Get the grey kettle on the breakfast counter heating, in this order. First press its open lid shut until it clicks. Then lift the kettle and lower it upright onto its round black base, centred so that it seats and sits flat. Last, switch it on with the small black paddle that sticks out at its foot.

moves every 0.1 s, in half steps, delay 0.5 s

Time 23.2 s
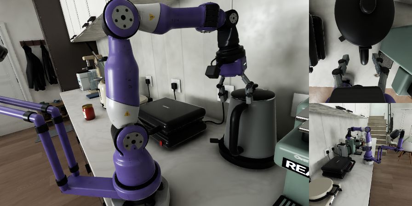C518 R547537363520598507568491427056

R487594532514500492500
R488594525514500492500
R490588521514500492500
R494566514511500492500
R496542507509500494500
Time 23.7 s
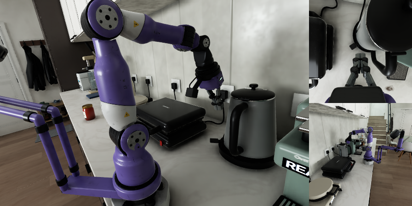C518 R540549375532593518567491427000

R497522503506500497500
hold
hold
hold
hold
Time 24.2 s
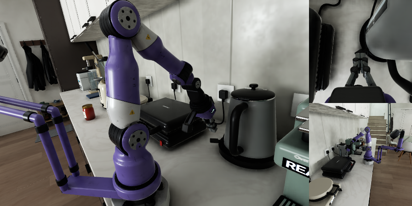C518 R538571381539587529567494426000

hold
R500502500
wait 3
R500512500
R500524500
R500530500
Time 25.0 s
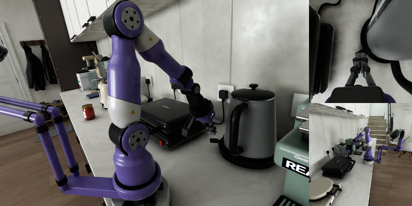C518 R538573381540587530567495426000

R500532500
R500526500
R500520500
hold
hold
hold
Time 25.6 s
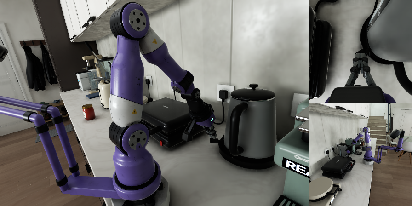C518 R538578381540587530567495426000

R500490500
R500476500
R499460501
R496450501
R483446506
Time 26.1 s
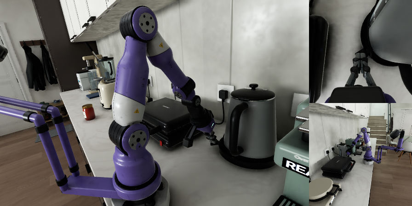C518 R538582382540586530567495426000

R469444511500500500540
R459436515500500500540
R453430518500500500540
R453430518500500500540
R456438515499500501540
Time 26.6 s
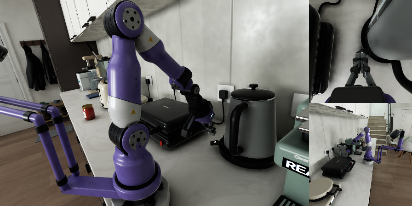C518 R537572382540587530567495426000

R469454511499498501540
R482472507501498501540
R491486506501500501530
R497496503
hold
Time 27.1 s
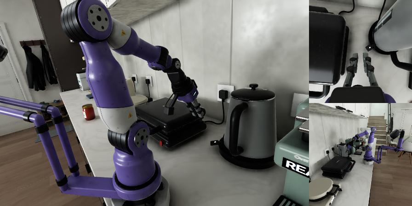C518 R525553386541586530566495425024

hold
hold
hold
hold
hold
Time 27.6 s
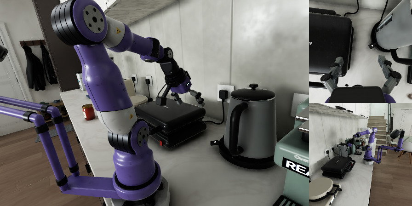C518 R521548387540587530567495426082

hold
hold
hold
hold
hold
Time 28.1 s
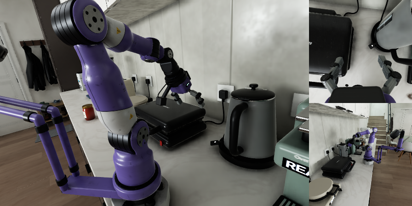C518 R521548387540587530567495426082

hold
hold
hold
hold
hold
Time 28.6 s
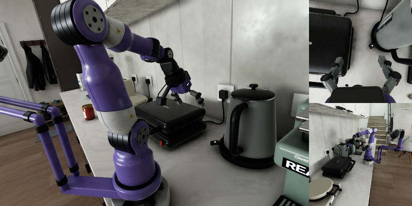C518 R521548387540587530567495426082

done
